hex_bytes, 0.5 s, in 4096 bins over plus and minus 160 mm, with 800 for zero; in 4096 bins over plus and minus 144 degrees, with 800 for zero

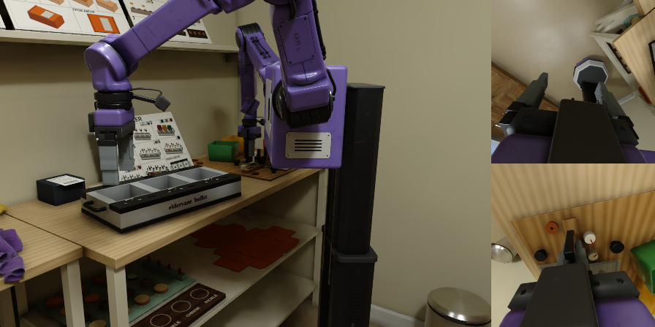R 19 380 1751, 0 100 0, -82 0 57, 11. L -244 202 756, 0 100 0, -2 0 100, 94. Base. Camera 472, 0 24 97, 100 -1 0

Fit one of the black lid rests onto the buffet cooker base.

E3A94B67A8047FB82EFFF800800800800800800000800800800
